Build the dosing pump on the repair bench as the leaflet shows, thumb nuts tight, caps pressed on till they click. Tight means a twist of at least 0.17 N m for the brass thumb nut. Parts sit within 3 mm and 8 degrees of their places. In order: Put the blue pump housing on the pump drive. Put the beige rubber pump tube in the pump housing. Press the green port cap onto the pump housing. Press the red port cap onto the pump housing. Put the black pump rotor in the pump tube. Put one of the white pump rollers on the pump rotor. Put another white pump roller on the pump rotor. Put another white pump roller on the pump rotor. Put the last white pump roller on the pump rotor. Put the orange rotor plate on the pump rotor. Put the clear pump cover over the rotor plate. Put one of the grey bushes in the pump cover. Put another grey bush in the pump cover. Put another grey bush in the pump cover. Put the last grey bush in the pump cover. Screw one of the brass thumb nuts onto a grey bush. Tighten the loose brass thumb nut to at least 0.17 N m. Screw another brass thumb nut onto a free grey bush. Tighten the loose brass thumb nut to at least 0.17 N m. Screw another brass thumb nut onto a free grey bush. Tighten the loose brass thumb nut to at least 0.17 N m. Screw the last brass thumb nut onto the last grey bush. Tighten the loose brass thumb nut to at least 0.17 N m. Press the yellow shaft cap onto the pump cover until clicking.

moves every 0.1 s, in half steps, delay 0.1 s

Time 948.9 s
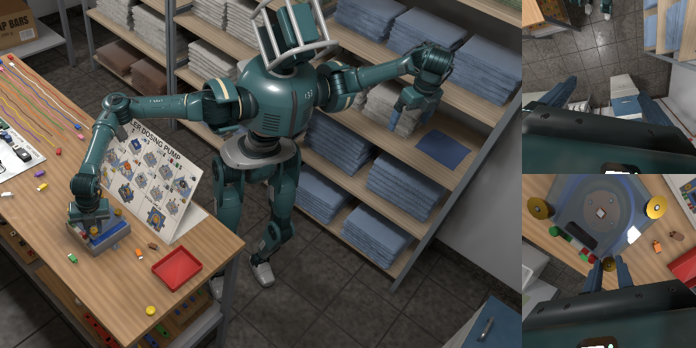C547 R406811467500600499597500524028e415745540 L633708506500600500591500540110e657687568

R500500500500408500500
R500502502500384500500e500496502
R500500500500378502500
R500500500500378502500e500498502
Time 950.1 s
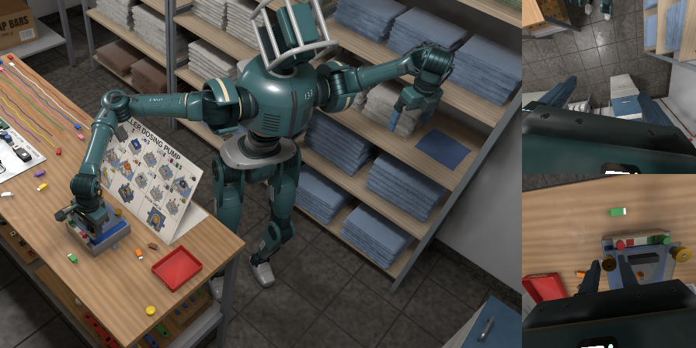C547 R406811467500600499408500540032e415742540 L633708506500600500591500540110e657687568

R500500500500378500500
R500502500500378500500e500500500
R500500500500378500500
R500500500500380500500e500500500
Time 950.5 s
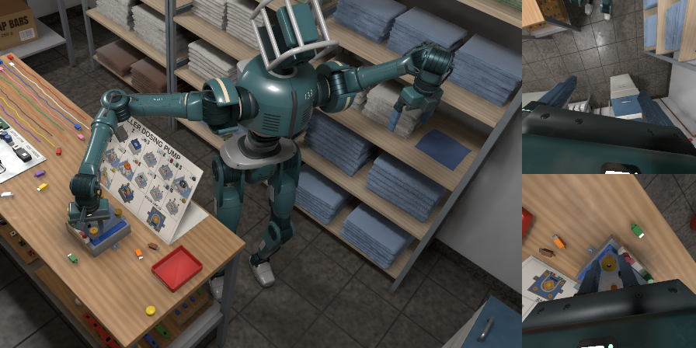C547 R405811467500600499411500455032e415741540 L633708506500600500591500540110e656687568

R500500500500380502500
R500500500500378502500e500498500
R502500500502378500500
R500500500502380500500e500498500
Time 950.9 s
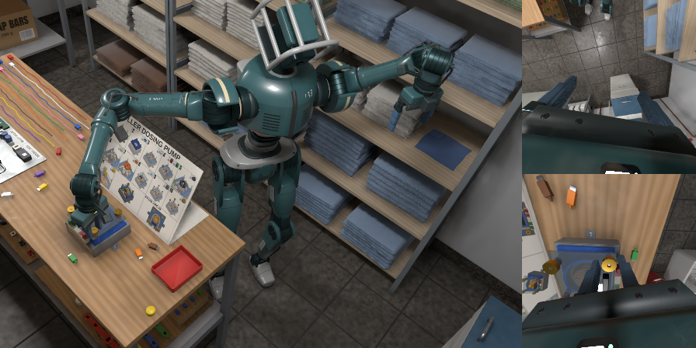C547 R406811467500600499477499403032e415740540 L633708506500600500591500540110e657687568

R500500500500378502500
R500500500500378502500e500500502
R500500500502378500500
R500500500502380500500e500500498
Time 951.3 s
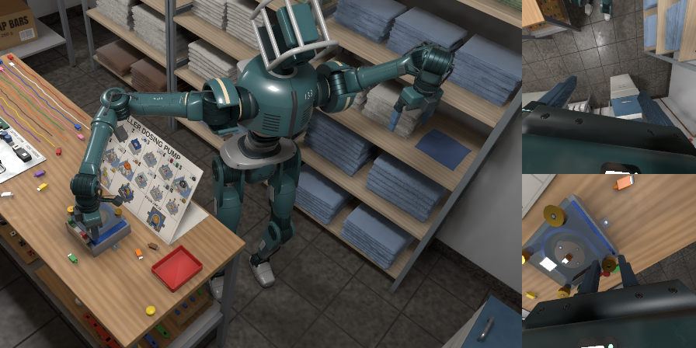C547 R406811467500600499560499420032e415740540 L633708506500600500591500540110e656687568

R500500498500386500481
R500500500500424500500
R500500500500466500500
R500500500500490500500
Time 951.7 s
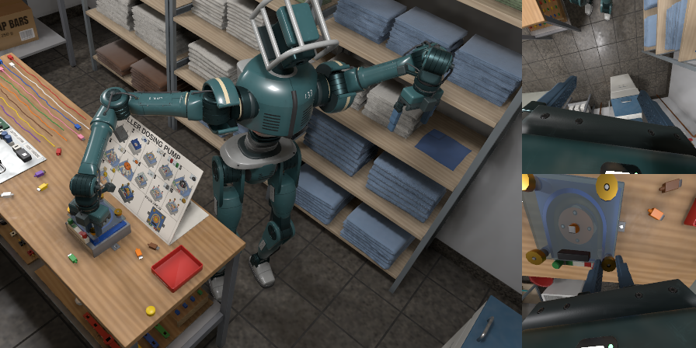C547 R405811467500600499593499464023e415739539 L633708506500600500591500540110e657687568

hold
hold
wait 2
R502500500500550500500e500506500
R502500500500598500500
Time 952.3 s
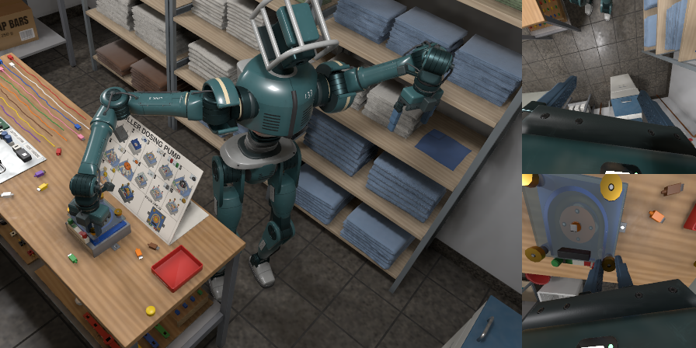C547 R405811467500600499593499463022e415739539 L633708506500600500591500540110e657687568

R502500500500620500500e500506498
R500500500500622500500
R500500500498624498500e500504500
R500500500498622498500e500504500
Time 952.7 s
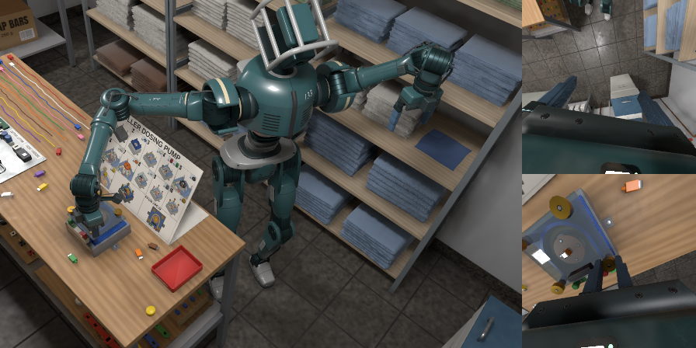C547 R405811467500600500533500406022e415740539 L633708506500600500592500540110e656687568

R500500500498622500500e500506500
R500500500498622500500
R500500500498622500500e500506500
R500500500498622500500
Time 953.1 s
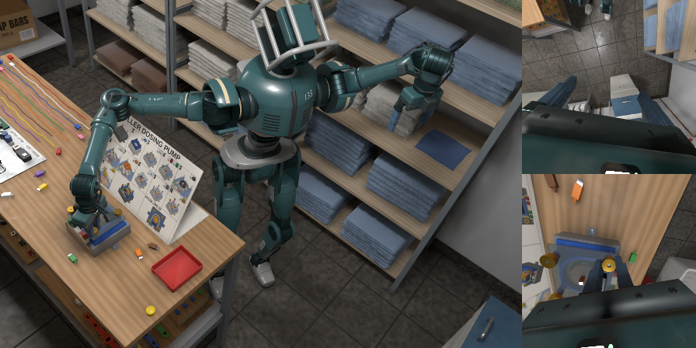C547 R405811467500600500448500414022e415740539 L633708506500600501591500540110e656687568

R500500500498624500500e501508506
R500500500498624500500
R500500500498622500500e501508506
R500500500498622500500
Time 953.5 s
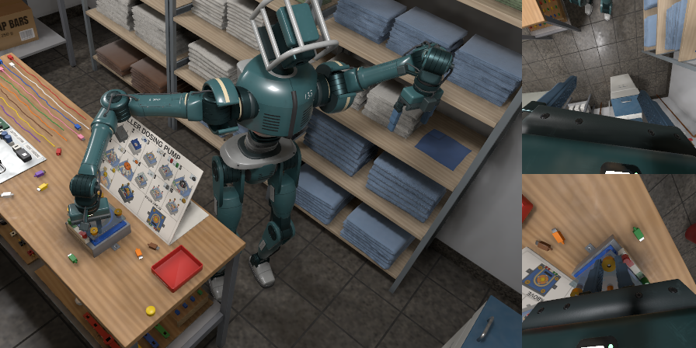C547 R405811467500600500401500486022e415742539 L633708506500600500592500540110e656687568

R500500500498622500500e500508500
R500500500498622500500
R500500500498622500500e501510504
R500500500498624500500
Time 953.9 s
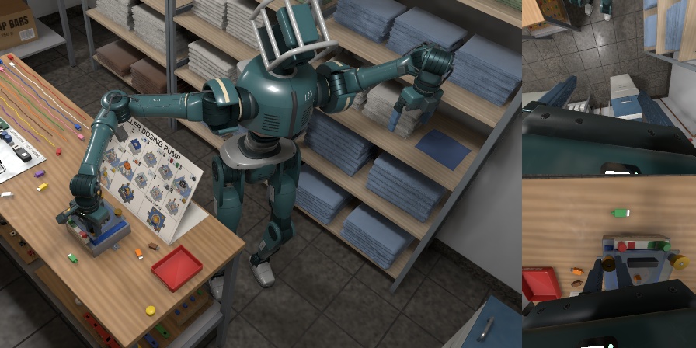C547 R405811467500600499426500567022e415743540 L633708506500600501591500540110e656687568

R500500500498624500500e501508504
R500500500498622500500
R500500500498622498500e500506500
R500500500498622498500e501510504
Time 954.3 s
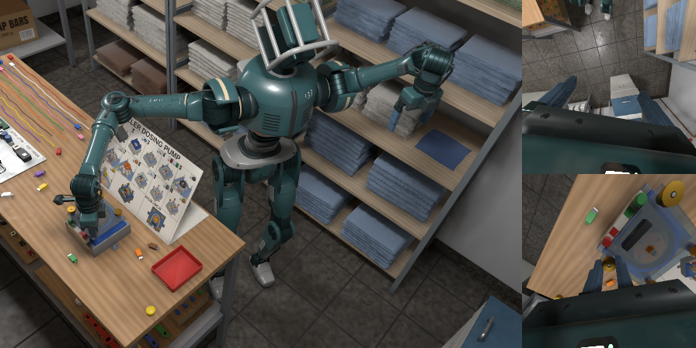C547 R405811467500600500504500600022e415744540 L633708506500600500591500540110e657687568

R500498500498622498500
R500498500498622500500e501508504
R500498500498622500500
R500498500498616500500e501510504
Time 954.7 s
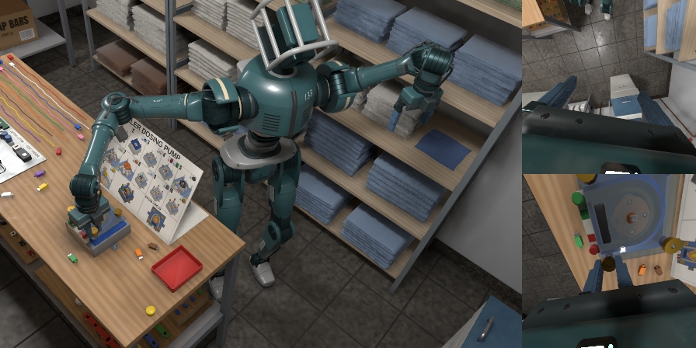C547 R406811467500600500580500560022e415745540 L633708506500600500591500540110e657687568

R500498500498574500500
R500498500498522500514
R500498498500456500510
R500500500500406500500e499492496
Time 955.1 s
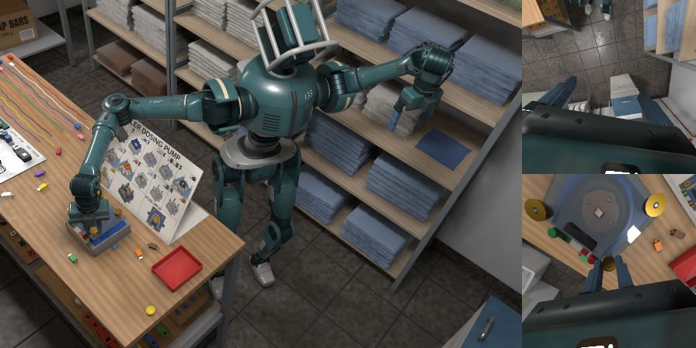C547 R405811467500600499597500525032e415745540 L633708506500600501591500540110e656687568

R500502500500382502500
R500502502500380502500e499496504
R502500500502380500500
R500500500502378500500e500498500
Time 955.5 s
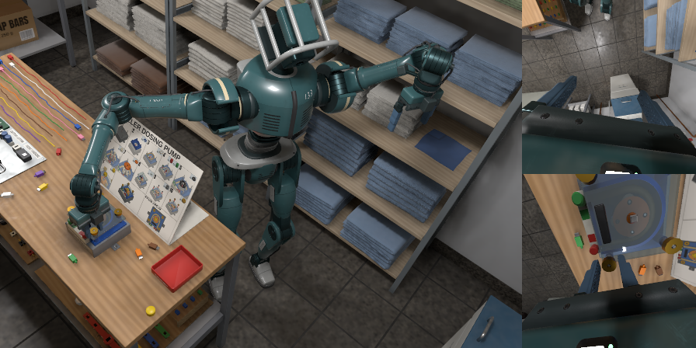C547 R406811467500600499547501588032e415744540 L633708506500600500591500540110e657687568

R500500498500378500500
R500500500500378500500e500498502
R500500500500378502500
R500500500500380502500e500496502
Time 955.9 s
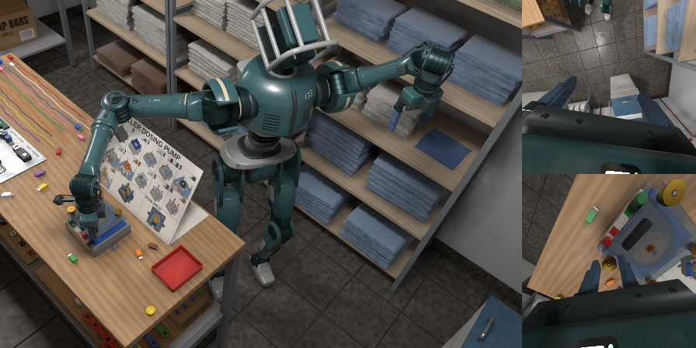C547 R406811467500600499462501593032e415743540 L633708506500600500591500540110e656687568

R500500500500380502500
R500500500502378500500e500498500
R500500500502378500500
R500500500500378500500e500500500
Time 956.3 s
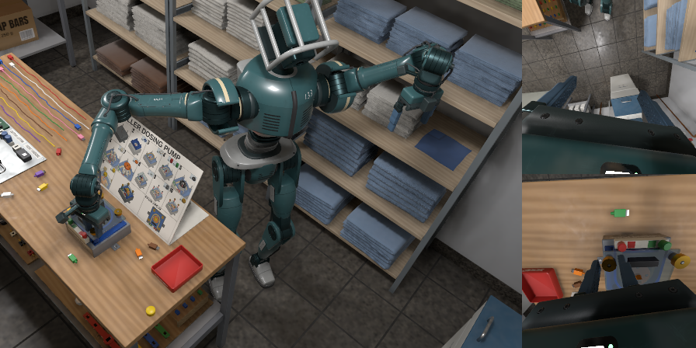C547 R406811467500600499405500530032e415742540 L633708506500600500591500540110e656687568

R500500500500378500500
R500500500500380500500e500498500
R500500500502380502500
R500500500500378502500e500498502
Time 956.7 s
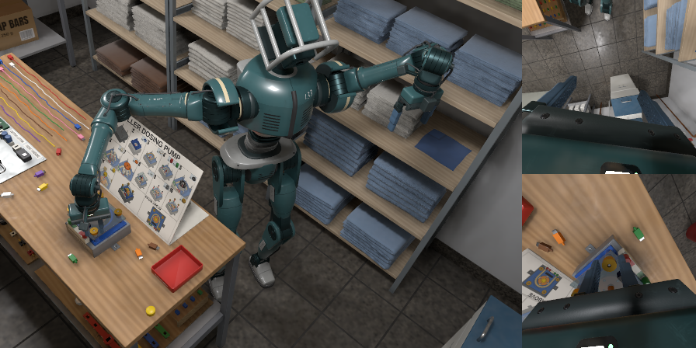C547 R406811467500600499415500447032e415741540 L633708506500600500591500540110e657687568

R500500500500378500500
R500500500500378500500e500500500
R500500500502378502500
R500500500502378502500e500498500
